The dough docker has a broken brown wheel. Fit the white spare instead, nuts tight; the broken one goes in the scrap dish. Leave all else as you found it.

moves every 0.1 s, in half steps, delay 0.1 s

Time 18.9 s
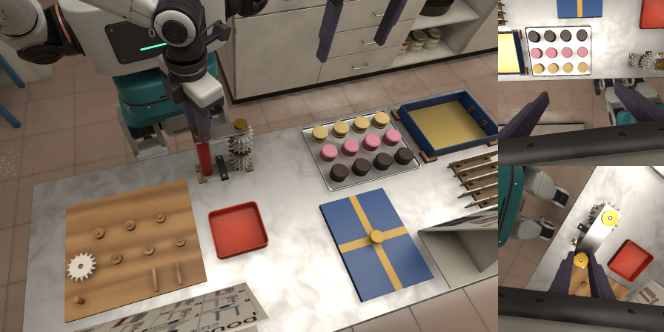C560 R477635344499600499579500439027e406544345 L554604375500600500408500461128e561560446

R500502502502386500500
R500502502502384500500
R500502502502384500500
R500502500502384500500
R500502500500384500500
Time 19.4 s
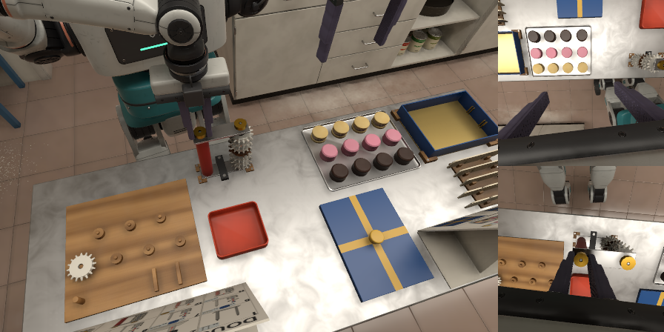C560 R477635344499600499591501542027e404554332 L554604375500600500408500461128e561560446

R500502500500386500500e496534468
R500502502502386500500
R500502502502384500500
R500502500502384500500e500536472
R500502500502386500500
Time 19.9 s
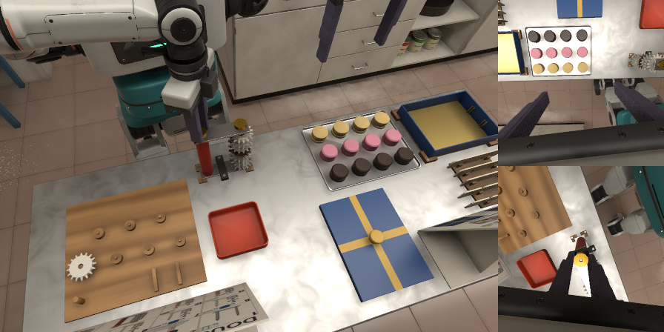C560 R477635344500600499504501600027e404563324 L554604375500600500408500461128e561560446

R500500502502386500500
R500500502502386500500
R500500502502386500500e506534482
R500500502502386502500
R500500502502384502500
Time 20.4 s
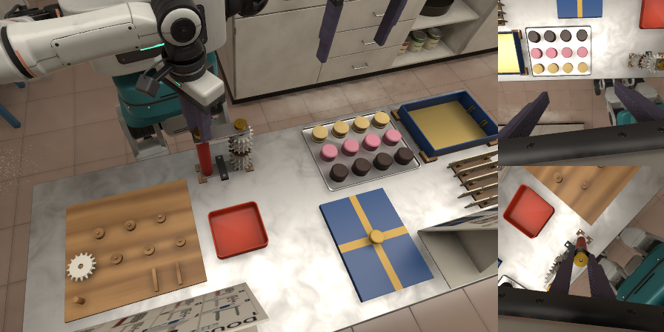C560 R477635344501600500413501550027e406573318 L554604375500600500408500461128e561560446

R500500502502384500500e508530488
R500500500500386500500
R500500500500386500500
R500500500500386500500
R500500502500386500500e508522494
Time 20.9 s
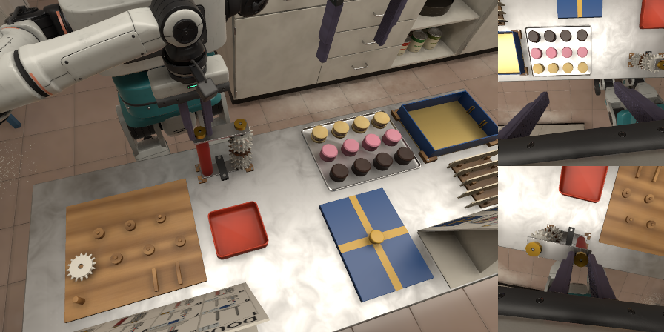C560 R477635344500600501416500446027e409582315 L554604375500600500408500461128e561560446

R500500502500394500514e500498500
R500500502500434500509
R500500500500476500500e496492502
hold
hold
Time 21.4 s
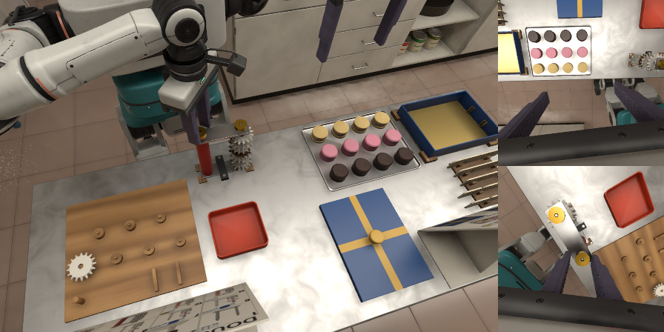C560 R477635344499600500464500407036e409581316 L554604375500600500408500461128e561560446

R500500500
R500500500500508500500
R500500500500548500500
R500500500500592498500
R500500500500612498500
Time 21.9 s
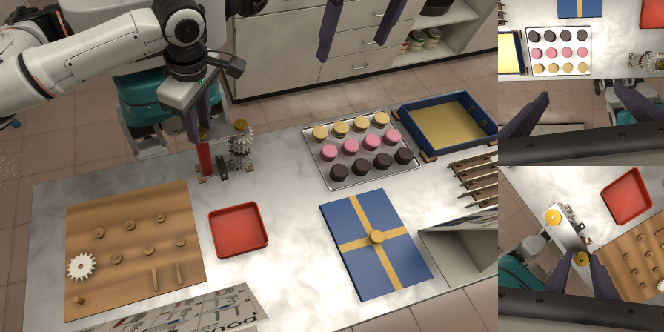C560 R477635344500600500441500419036e408579316 L554604375500600500408500461128e561560446

R500500500502614500500e490468512
R502502500502614500500
R502500500500614500500
R500500500500614500500
R500500500500616500500e492464518
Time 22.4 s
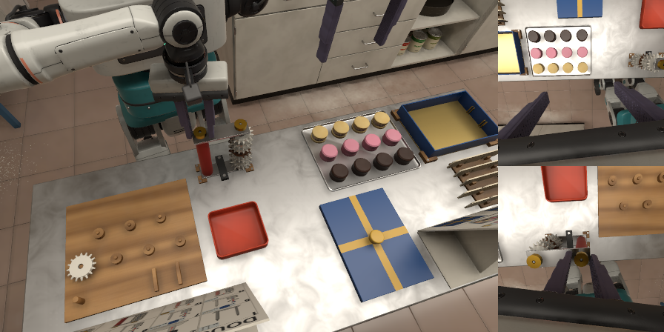C560 R477635344500600500401500514036e406571320 L554604375500600500408500461128e561560446

R500500500500616500500
R500500500500614500500
R500500500500614498500e494464524
R500500500500614498500
R500500500500614500500
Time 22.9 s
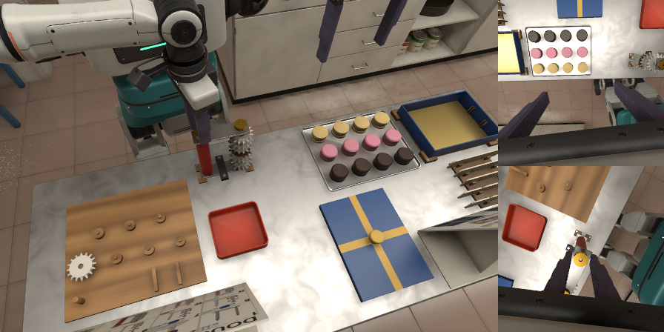C560 R477635344500600500468500595036e404561326 L554604375500600500408500461128e561560446

R500500500500614500500e500464532
R502498498500614500500
R500498500500614500500
R500500500500614500500e504462538
R500502500500614500500
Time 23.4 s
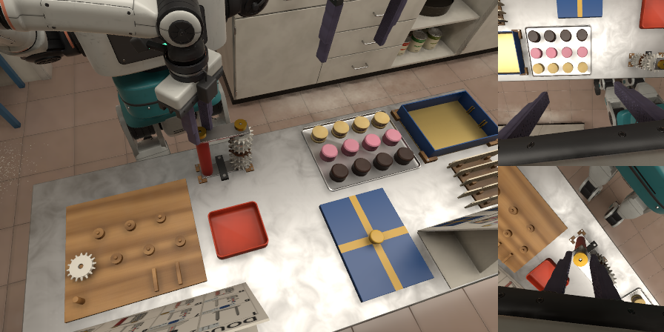C560 R477635344500600500569500572036e404551335 L554604375500600500408500461128e561560446

R500500500500614500500
R500500500500614500500
R500500500498614500500e512466554
R500500500500614500500
R500498500500612500500e506486524
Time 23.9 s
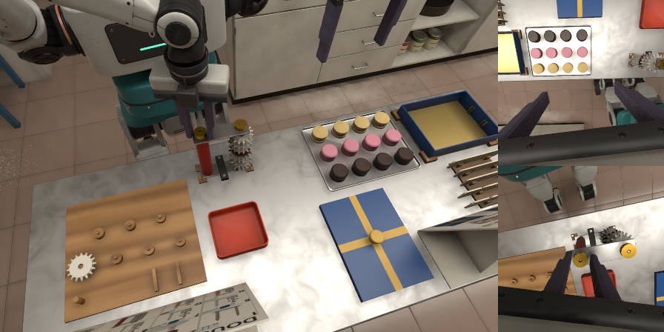C560 R477635344500600500596500472036e407542348 L554604375500600500408500461128e561560446

R500498500500604500483e502496506
R500500500500566500500
R500502500500524500500
hold
hold
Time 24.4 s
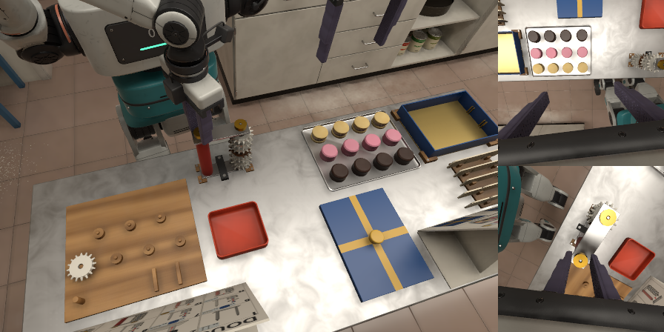C560 R477635344500600500562500421030e407541349 L554604375500600500408500461128e561560446

hold
hold
R500500500500500500492
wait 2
R500500500500450500500
R500500500500402500500
R500500498500388500500
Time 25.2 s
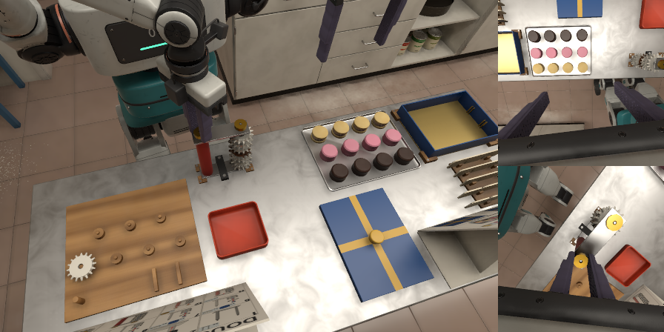C560 R477635344499600500586500449025e406544344 L554604375500600500408500461128e561560446

R500500498500386500500
R502500500500386500500
R502500500500386500500
R502500500502386500500
R502500502502386500500e498534466
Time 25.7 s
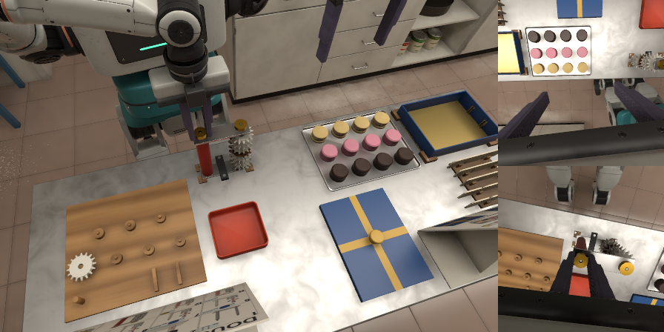C560 R477635343500600500585501552025e404554332 L554604375500600500408500461128e561560446

R502500502500386500500
R502500502500386500500
R502500502502386500500
R502500502502386500500e502534476
R502500502502384500500
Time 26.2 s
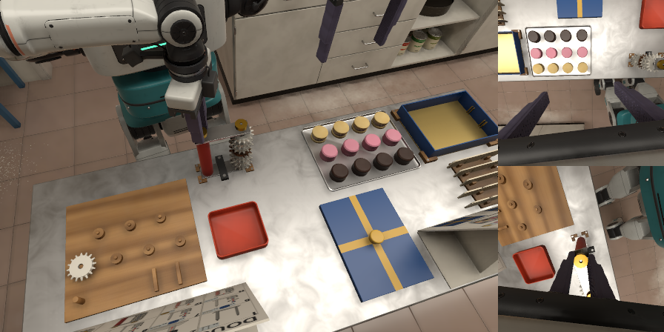C560 R477635343500600500493500600025e405564324 L554604375500600500408500461128e561560446

R502500502502384500500
R502500502500386500500
R502500502500386500500e508530484
R502500504500386500500
R502500504502386500500
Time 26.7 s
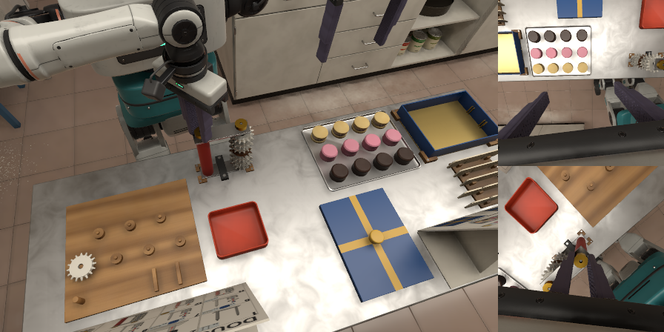C560 R477635343500600500408501540025e406573318 L554604375500600500408500461128e561560446

R502500504502384502500e510526490
R502500502500384502500
R500500502500386500500
R500500502500386500500
R500500502500384500500
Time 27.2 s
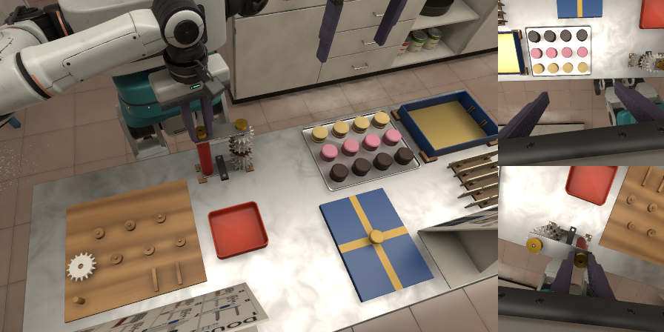C560 R477635344500600500422500437025e409581315 L554604375500600500408500461128e561560446

R498500502500392500515e500500500
R498500500500434500510
R498500500500478500500e496488504
hold
hold
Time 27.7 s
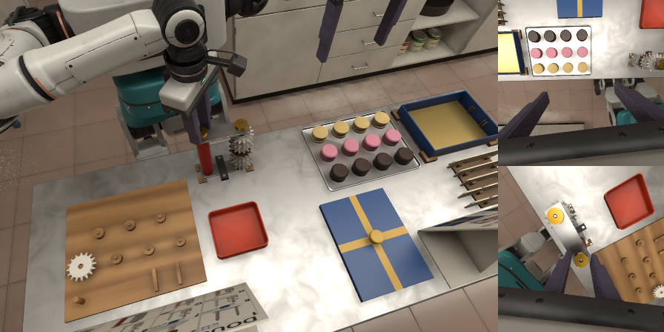C560 R477635344500600500464500407035e408581316 L554604375500600500408500461128e561560446

hold
R500500500500508500500
R500500500500548500500
R500500500500592500500
R500500500500612500500
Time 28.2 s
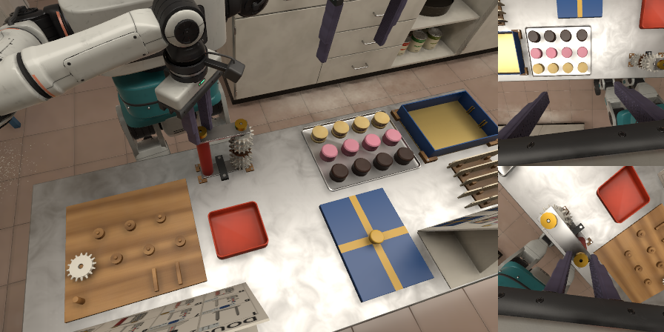C560 R477635344500600500433500426035e408579316 L554604375500600500408500461128e561560446

R500498500500614500500e492468512
R500498500500614500500
R500500500500614500500
R500500500500614500500e490466516
R500500500500614498500
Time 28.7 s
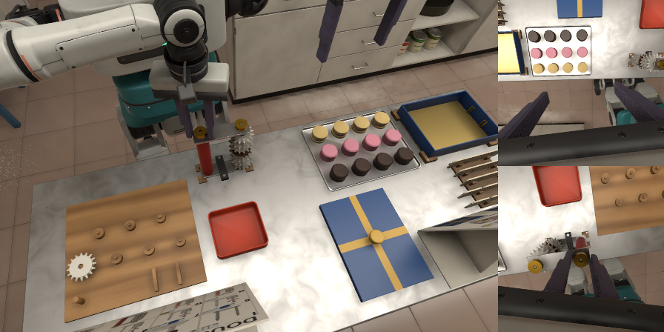C560 R477635344500600500403500525035e406570320 L554604375500600500408500461128e561560446

R500500500500614498500
R500500500502614500500e492466520
R500498500502614500500
R500498500500614500500
R500500500498614500500
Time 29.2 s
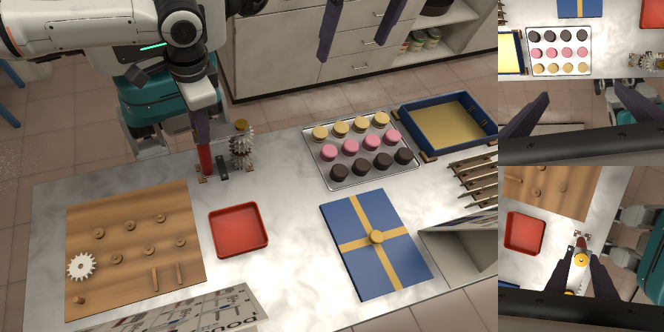C560 R477635344500600500478500597035e404561326 L554604375500600500408500461128e561560446

R500500500500614500500e496462532
R500500500500614500500
R500498498500614500500
R500500498500614500500
R500500500498614500500e502462544
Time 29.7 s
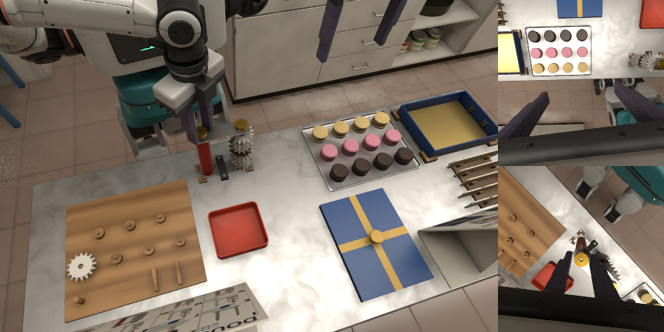C560 R477635343500600500576500565035e404551335 L554604375500600500408500461128e561560446

R500500500498614500500
R500498500500614500500
R498500500500614500500e510466550
R500500500500614500500e508472542
R500498500500614500500e504486522
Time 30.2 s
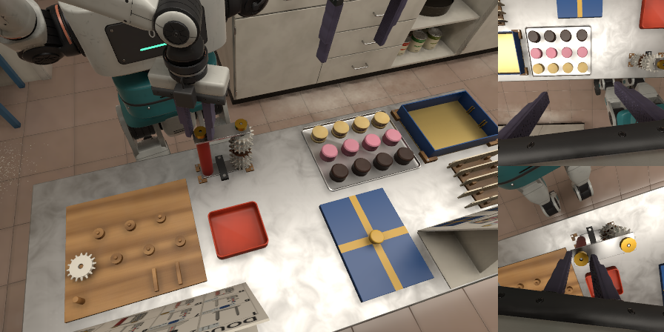C560 R477635343500600500593500462035e406542347 L554604375500600500408500461128e561559446

R500498500500606500483e502492514
R500500498500566500500
R500500500500522500500
hold
hold
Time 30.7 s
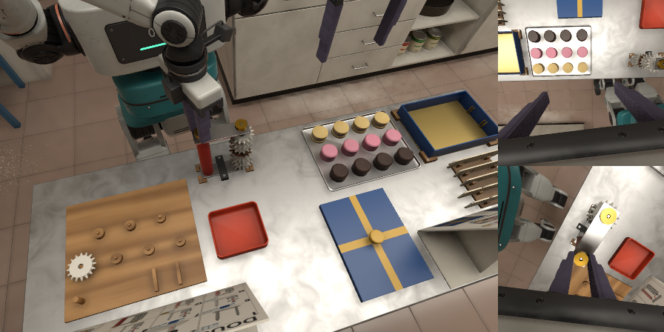C560 R477635343500600500562500422027e407541350 L554604375500600500408500461128e561560446

hold
hold
R500500500500452500500
R500500500500404500500
R500500500500390500500
R500500500500390500500
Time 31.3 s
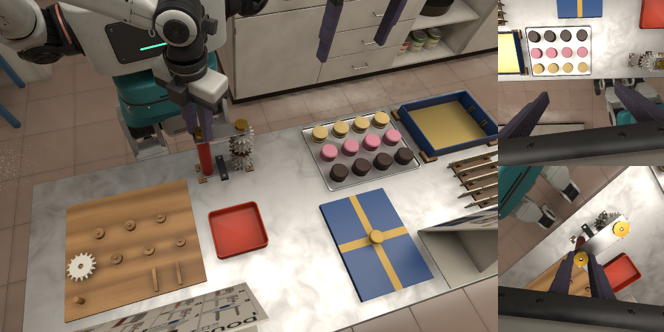C560 R477635343500600500595500467027e405545342 L554604375500600500408500461128e561560446

R500500500500388500500
R500500500500386500500
R498500500500388500500
R498500500500388500500e498534466
R498500500500388500500
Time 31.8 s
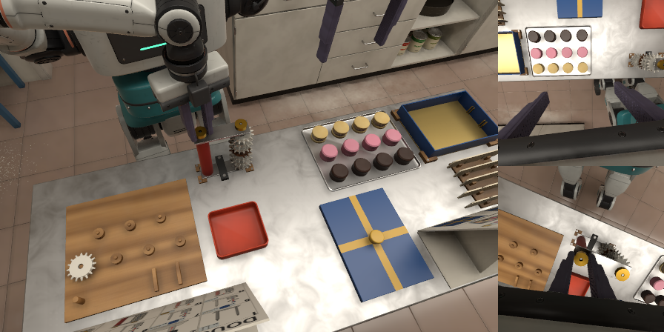C560 R477635343501600500574500568027e404555330 L554604375500600500408500461128e561560446

R500500500500388500500
R500500500500388502500e504534474
R500500500500388502500
R498500500500388500500
R498500500500388500500e504532480
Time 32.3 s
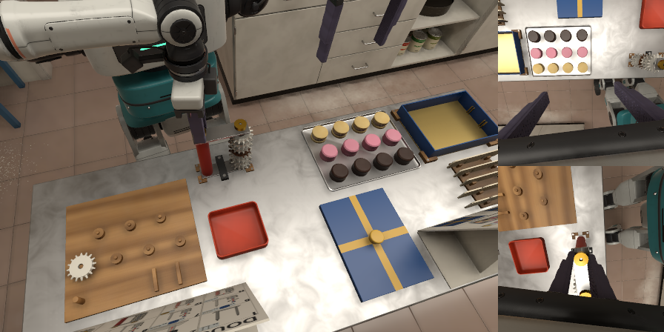C560 R477635343500600500476500597027e404565323 L554604375500600500408500461128e561560446

R498500500500386500500
R500500498500386500500
R500500498500388500500e508528486
R500500498498388500500
R500500500498388500500
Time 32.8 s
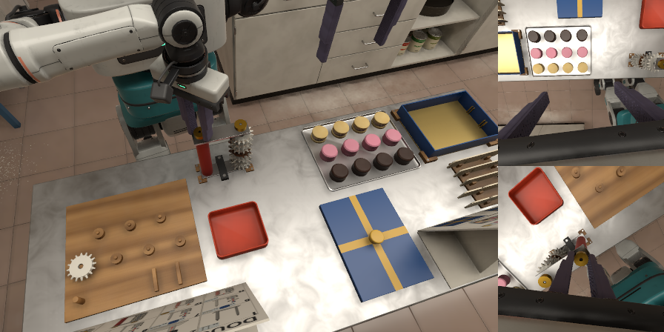C560 R477634343500600501403500525027e406574318 L554604375500600500408500461128e561560446

R500500500500388500500
R500500500500388500500e508522492
R500500500500388500500
R500500502500386500500
R500500500498386500500e506510498
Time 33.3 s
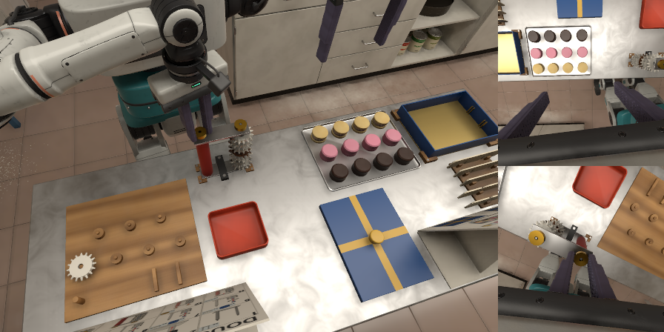C560 R477634343500600500432500427027e409582315 L554604375500600500408500461128e561560446

R502500500498388500500e502496502
R502498500500396500500
R502494500500436500500
R502490500500478500500
hold
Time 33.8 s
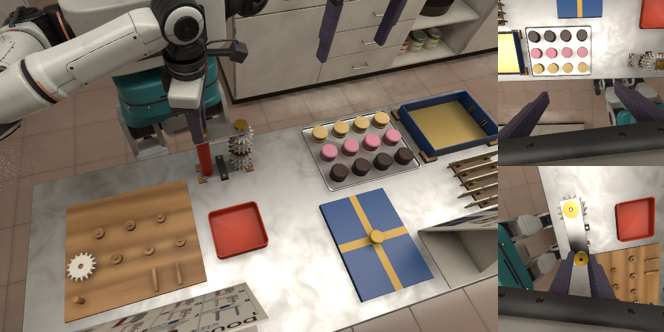C560 R477633343499600500497500400027e410583315 L554604375500600500408500461128e561560446

hold
hold
R500484500500502498500
R498470496500506498500
R484468486500524498500
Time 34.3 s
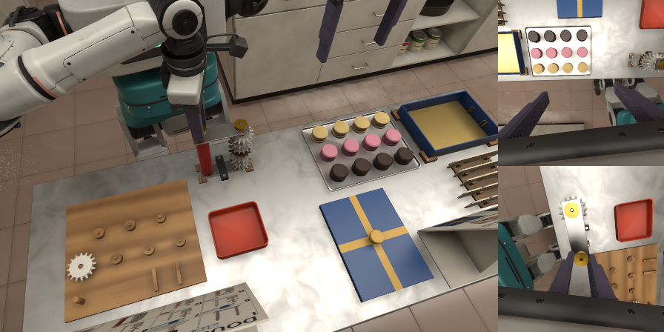C560 R477630343500600500495500400027e409581316 L554604375500600500408500461128e561560446

R468478474500546500500e460478500
R452498462500570500500e434468502
R446518456502588500500e422474501
R452542462502598500500e432494498
R462560470500600500500e450508496
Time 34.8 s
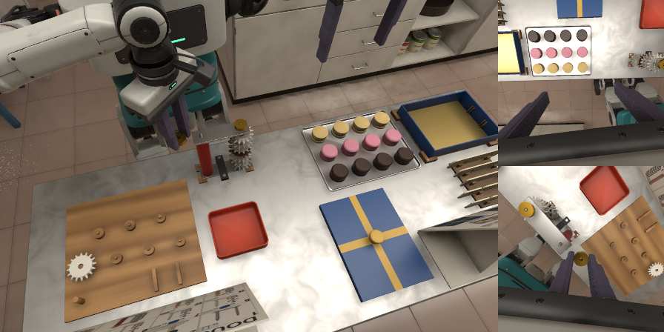C560 R465632333501600500432501427027e393576315 L554604375500600500408500461128e561560446

R472574476500600502500e464514494
R478582480500600500500e474528490
R480584482500600500500
R480584484500596500500
R484586488500582500500
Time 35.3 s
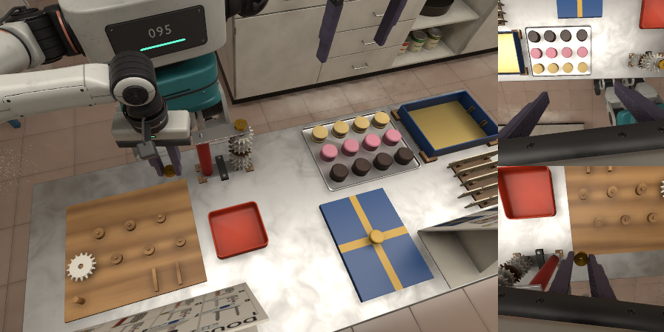C560 R458654328500600500401500512027e385583313 L554604375500600500408500461128e561560446

R488588490500562500500
R492576494500536500500
R496560498498512498515
R500536500498502498513
R500516500
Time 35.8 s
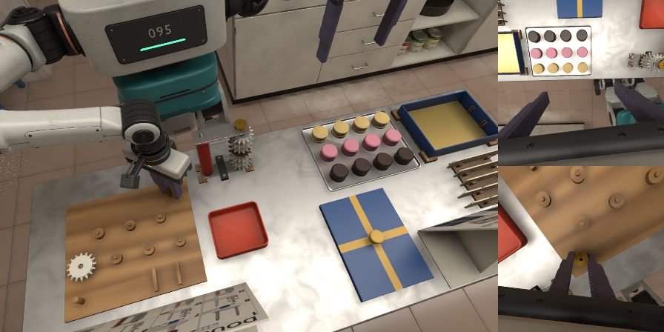C560 R457673326500600500409500542027e385591311 L554604375500600500408500461128e561560446

R500504500
R500502500
hold
hold
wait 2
R500484500
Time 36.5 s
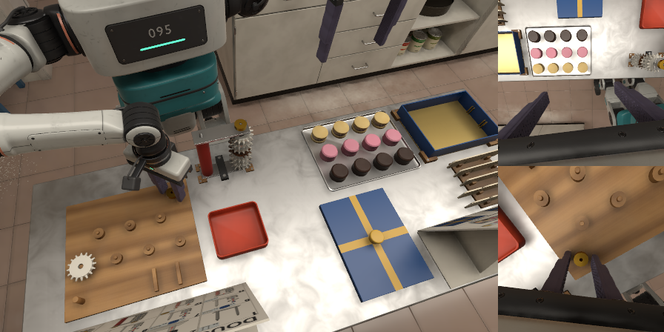C560 R457673326500600499409500542040e385591311 L554604375500600500408500461128e561560446

R500466502502502502500e500480504
R502440502502516502500e498466508
R506420502500536500500e498452514
R510416506500568500500
R514422508500596500500
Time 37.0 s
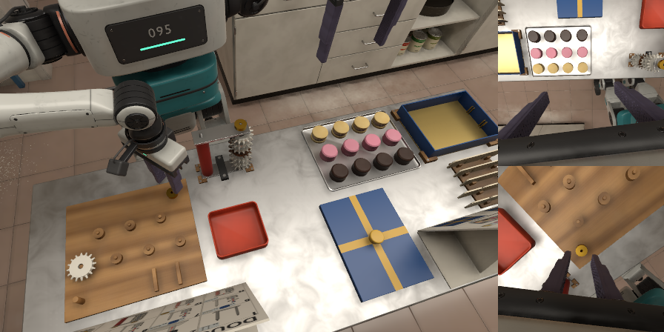C560 R458656327500600500425500566040e385581313 L554604375500600500408500461128e561560446

R516426508500610500500
R516426508500612500500e512440526
R518428510502612500500e514438532
R520432512500612500500e516442534
R526442516500612500500e524446534
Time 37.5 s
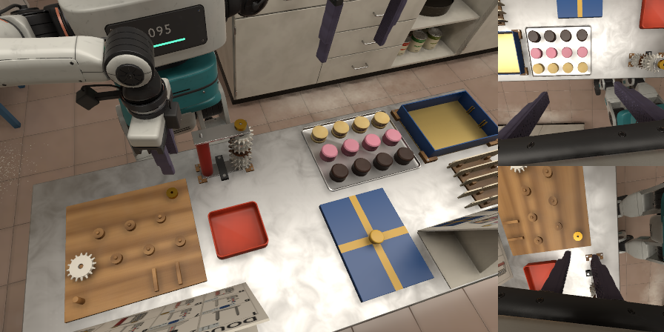C560 R463636330500600500521500598040e388566321 L554604375500600500408500461128e561560446

R536454520500612500500e534448536
R548470524500612500500e546452540
R556482530500612500500e556454544
R562490534500612500500
R566496534500612500500
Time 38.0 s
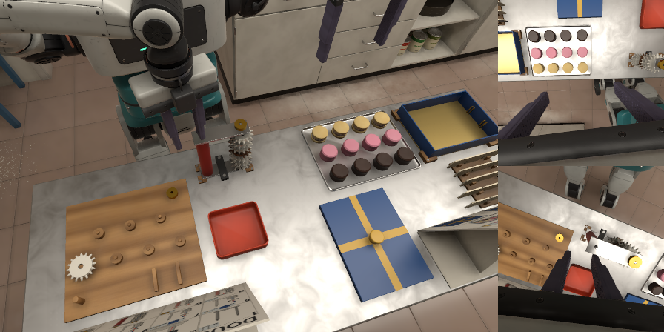C560 R476628337500600500596500528040e402552333 L554604375500600500408500461128e561559446

R566498536500612498500
R566498536498612498500
R566498536500612500500
R564500534500606500500
R550514526500584498500e552492552
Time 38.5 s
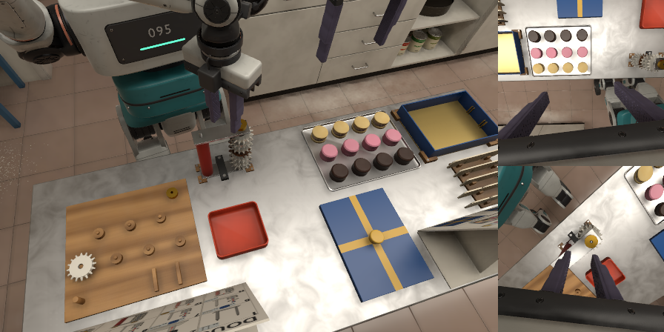C560 R494628347499600500572500431040e421547349 L554604375500600500408500461128e561560446

R534528518500556498500
R516534508500528498500
R504532502
R500520500
hold
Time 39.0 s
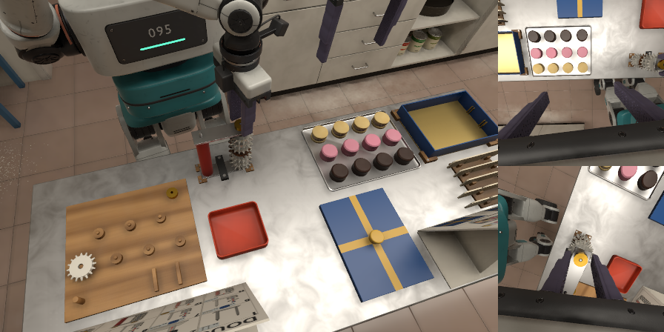C560 R499635350500600500551500414040e426547353 L554604375500600500408500461128e561560446

R498500500500500500500
hold
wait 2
R498502498500500502460
hold
hold
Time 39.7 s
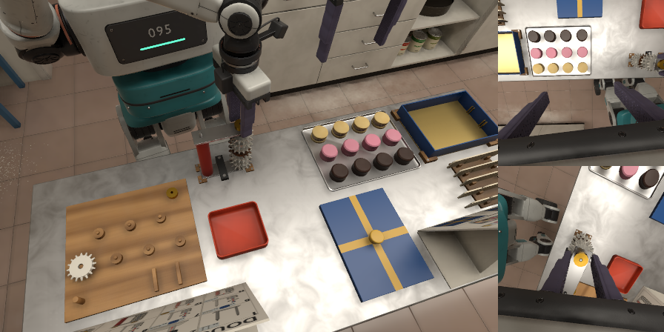C560 R498636350499600500551500414036e426547353 L554604375500600500408500461128e561560446

hold
hold
hold
R500500500500492500500
R500500500500454500500
R500500500502412500500
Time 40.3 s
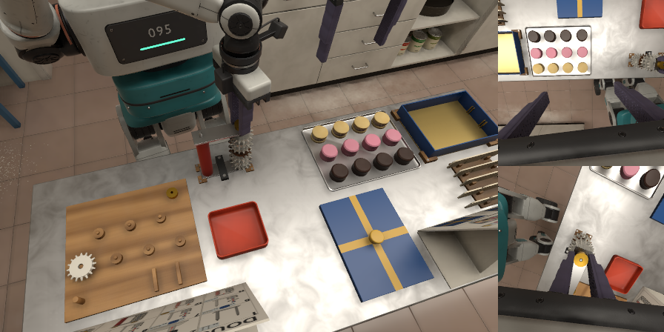C560 R498636350499600499557500418026e426548351 L554604375500600500408500461128e561560446

R500500500502394500500
R500500500502390500500
R500500500500390500500
R500498500500390500500
R500498500502390500500
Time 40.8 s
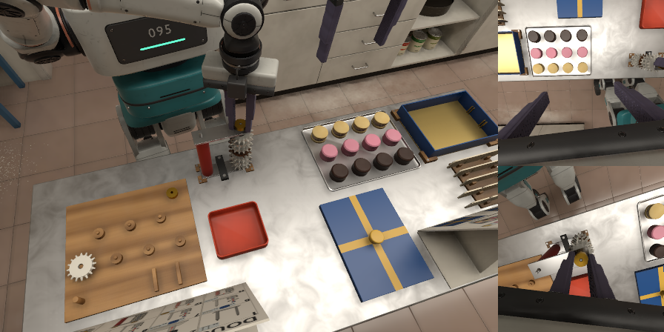C560 R498636349500600499600500505025e425556340 L554604375500600500408500461128e561560446

R500498500502392500500e498526472
R498498500500392500500
R498500502500390500500
R498500500500390500500
R498500500500390502500
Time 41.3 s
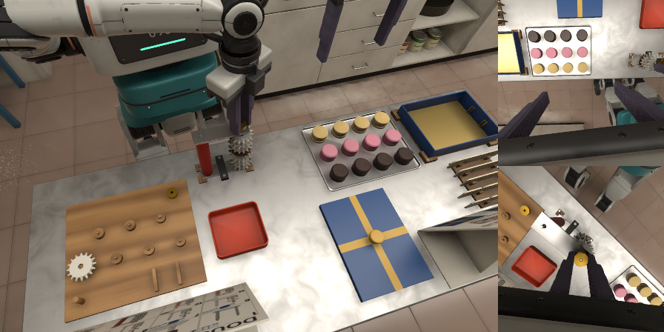C560 R498636350501600500546500589025e425564332 L554604375500600500408500461128e561560446

R498500500500390502500
R498498500500392500500e504524484
R498498500500392500500
R498500500500390500500
R500500500500390502500
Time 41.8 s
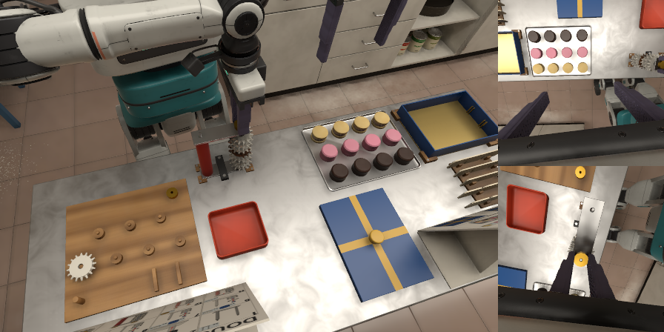C560 R498636350501600500447500585025e426571327 L554604375500600500408500461128e561560446

R500500500500390502500
R498498500500390500500e504520492
R498498500500390500500
R500498500500390500500
R500498500500390500500
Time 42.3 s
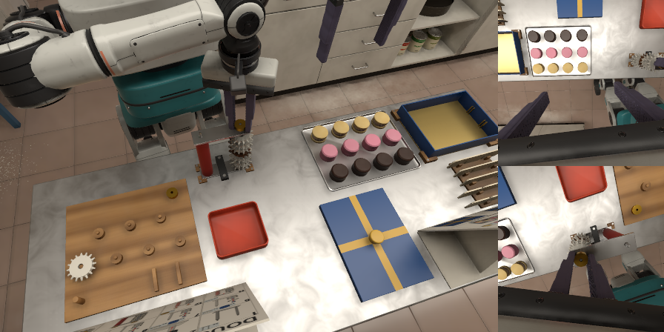C560 R498636350500600500400500496025e428578325 L554604375500600500408500461128e561560446

R500498500500390500500
R500498500500390500500
R500498500500390500500
R500498502500398500514e504510498
R500498502500436500510
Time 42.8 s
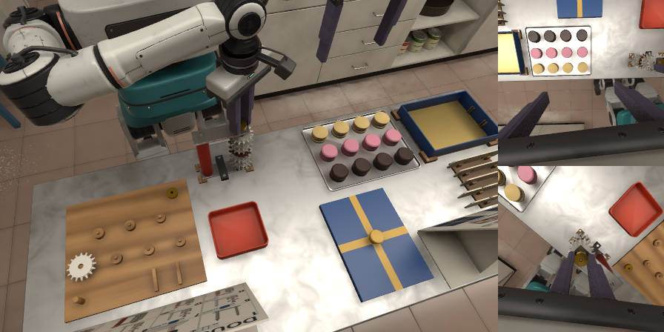C560 R498636349500600500453500412025e429584324 L554604375500600500408500461128e561560446

hold
hold
R500500500500508500500
R500500500500548500500
R500500500500592500500
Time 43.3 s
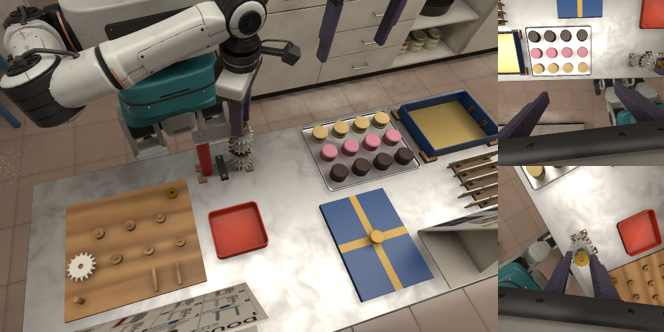C560 R498635350500600500464500407035e429583324 L554604375500600500408500461128e561560446

R500500498500612500500
R500500500500614500500
R500500500500614500500
R500500500500614500500e492474508
R500500500500616500500
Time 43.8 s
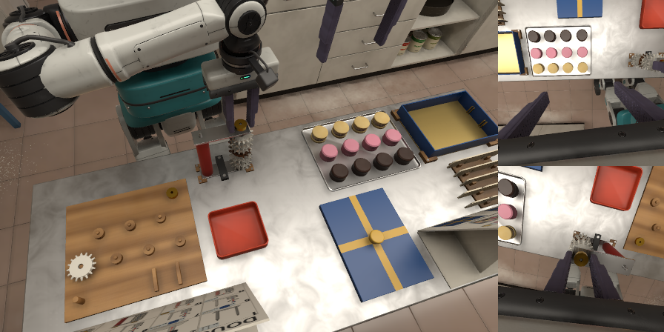C560 R498635350500600500401500485035e428577325 L554604375500600500408500461128e561560446

R500500500500616498500
R500500500500614498500
R500500500502614500500e492472512
R500500500502614500500
R500500500500614500500
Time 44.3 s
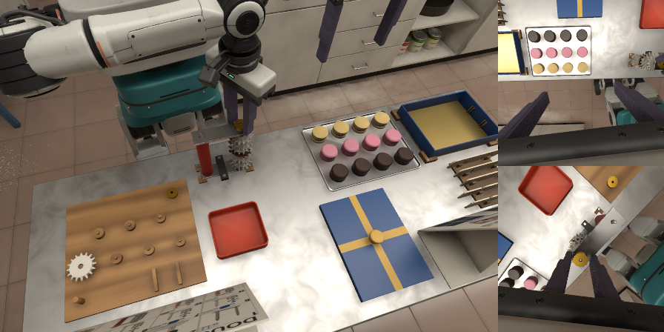C560 R498635349500600500442500581035e426570328 L554604375500600500408500461128e561560446

R500500500500614500500
R500500500500614500500
R500500500500614500500
R500500500500614500500e496464526
R500500500500614500500
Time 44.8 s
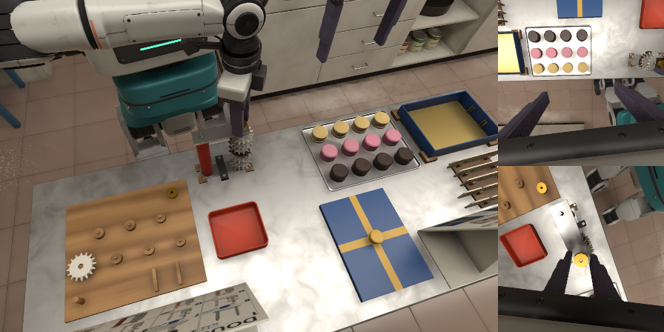C560 R498636350500600500545500589035e425562334 L554604375500600500408500461128e561559446

R500498500498614500500
R500500500498614500500
R500500500500614500500
R500500500500614500500
R500498500500614500500
